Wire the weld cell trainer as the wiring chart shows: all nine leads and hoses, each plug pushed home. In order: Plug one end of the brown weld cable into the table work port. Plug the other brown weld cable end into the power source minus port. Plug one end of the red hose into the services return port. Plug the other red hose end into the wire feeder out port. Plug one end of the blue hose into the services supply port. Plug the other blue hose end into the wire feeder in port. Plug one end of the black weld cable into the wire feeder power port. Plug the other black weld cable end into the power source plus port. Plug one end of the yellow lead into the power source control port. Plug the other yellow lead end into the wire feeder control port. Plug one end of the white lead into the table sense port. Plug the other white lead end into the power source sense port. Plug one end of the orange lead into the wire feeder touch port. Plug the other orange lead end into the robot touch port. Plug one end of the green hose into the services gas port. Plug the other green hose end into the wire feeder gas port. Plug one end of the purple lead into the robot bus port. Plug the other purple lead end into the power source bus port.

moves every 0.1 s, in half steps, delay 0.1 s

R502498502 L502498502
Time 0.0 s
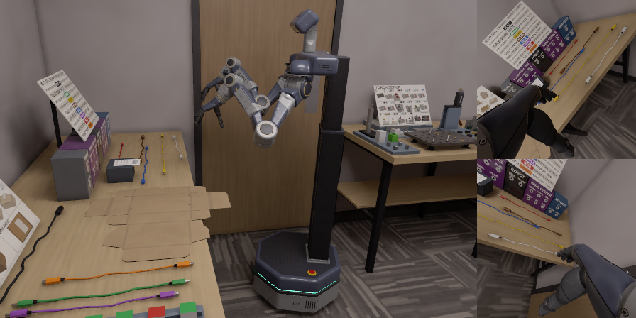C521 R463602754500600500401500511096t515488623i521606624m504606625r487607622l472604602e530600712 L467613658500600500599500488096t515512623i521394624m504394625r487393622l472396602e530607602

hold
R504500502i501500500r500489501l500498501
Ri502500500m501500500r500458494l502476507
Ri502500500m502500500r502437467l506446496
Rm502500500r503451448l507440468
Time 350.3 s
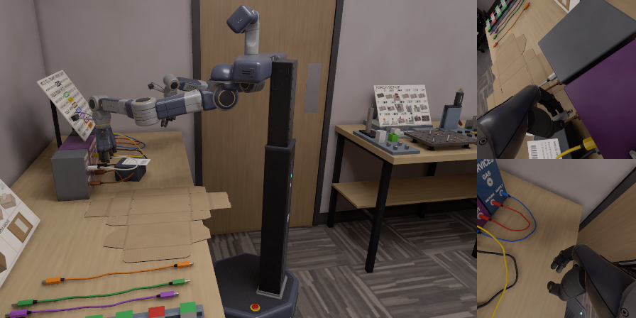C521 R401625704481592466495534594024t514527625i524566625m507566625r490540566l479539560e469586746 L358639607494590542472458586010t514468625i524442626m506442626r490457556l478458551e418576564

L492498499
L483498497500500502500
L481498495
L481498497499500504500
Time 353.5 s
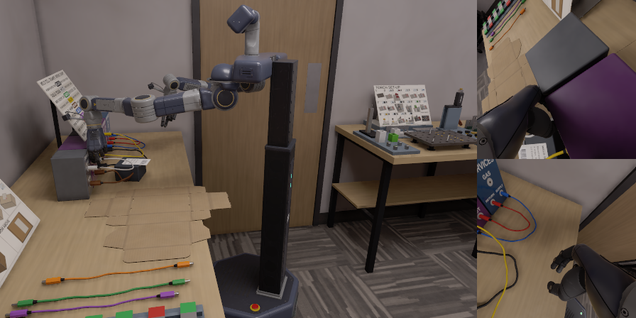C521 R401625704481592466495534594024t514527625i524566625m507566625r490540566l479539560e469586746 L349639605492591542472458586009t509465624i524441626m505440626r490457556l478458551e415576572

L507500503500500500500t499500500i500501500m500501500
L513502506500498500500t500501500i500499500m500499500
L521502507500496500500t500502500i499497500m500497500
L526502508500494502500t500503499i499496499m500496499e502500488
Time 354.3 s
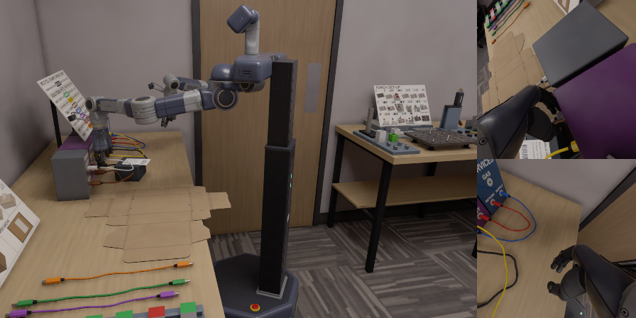C521 R401625704481592466495534594024t514527625i524566625m507566625r490540566l479539560e469586746 L353640607489591541469458585022t510472624i523435626m506434626r490458558l478459552e416576568

Lt503494500i500506499m501504500r500501507l500501506
Li500507499m501505500l501501505
Lt501494500i500506500m500505500r500500504
Lt501500500i500501500m500505500
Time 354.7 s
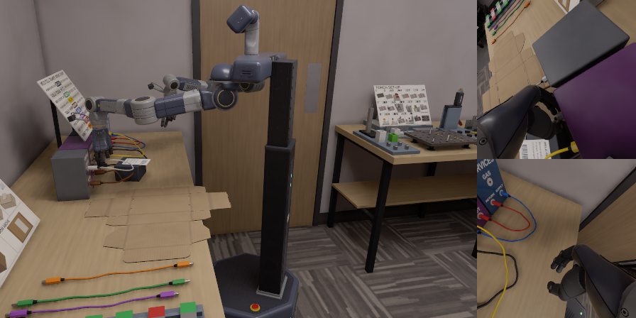C521 R401626704481592465495534594024t514527625i524566625m507566625r490540566l479539560e469586746 L353640607490591541469458585014t514468624i524439625m506438625r490460565l478461559e416576569

Li500499500m500505500
Lm500505500
Lm500505500
Lt501490497i499505498m500503498r500500499l500500499
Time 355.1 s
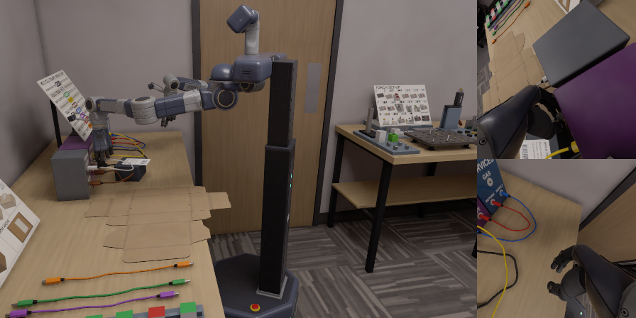C521 R401625704481592465495534594024t514527625i524566625m507566625r490540566l479539560e469586746 L353640607490591541469458585012t515469625i524439626m506443626r490460566l479461560e416576569

Lt502481494i498510497m499507496r500500497l500500497
Lt503475491i498512496m499510494l501500497
Lr500500497
Lr500500497l501499498
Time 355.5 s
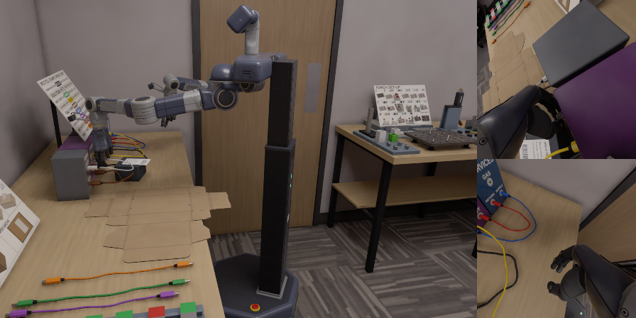C521 R401625704481592465495534594024t514527625i524566625m507566625r490540566l479539560e469586746 L353640607490591541469458585009t515466624i523441625m506444625r490460564l479461557e416576569

L502498500l500500498
L496496499r500500497l500500498
L489494498l500500498
L483494497r500499497l500499498
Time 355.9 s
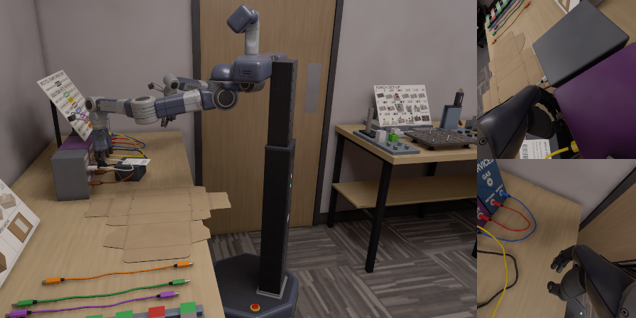C521 R401625704481592465495534594024t514527625i524566625m507566625r490540566l479539560e469586746 L353640607490591541468458585008t514466624i523441625m506444625r490460560l479461555e416576569

L479494495
L479494495
L477494494i498512496r500499498l500499498
L476498492
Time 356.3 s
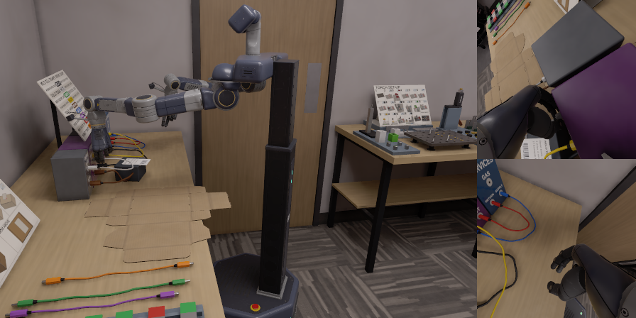C521 R402625704481592465495534594024t514527625i524566625m507566625r490540566l479539560e469586746 L352640607492591541468458585008t514465624i523440626m506444625r490459558l479460553e415576572

L480502491
L480500491t505479492r499499499l500499500
L481496493
L489494494
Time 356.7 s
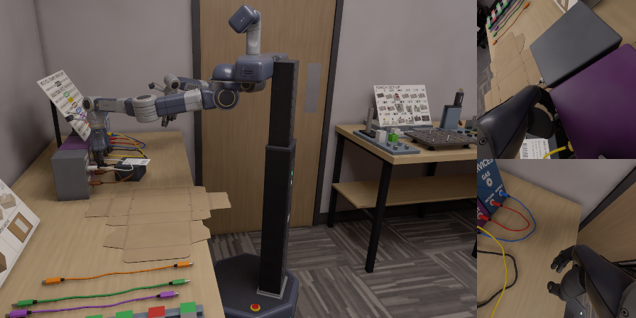C521 R402625704481592465495534594024t514527625i524566625m507566625r490540566l479539560e469586746 L352640607492591541468458585008t512464623i523439626m506443626r490458556l478459551e415576573

L497496494
L497496494
L497496494
hold
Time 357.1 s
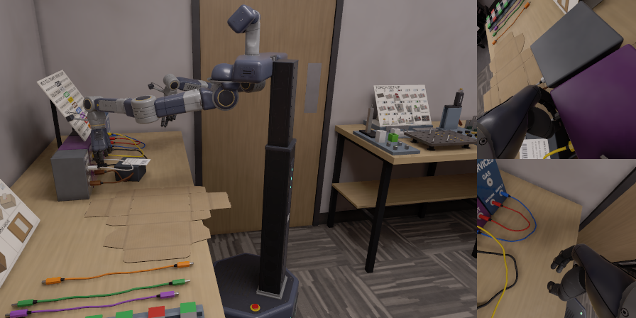C521 R401626704481592465495534594024t514527625i524566625m507566625r490540566l479539560e469586746 L352640607491591541468458585008t512464623i523440626m506442626r490458556l478458551e415576571

L495496497
L493496497
L489492496
L483488497
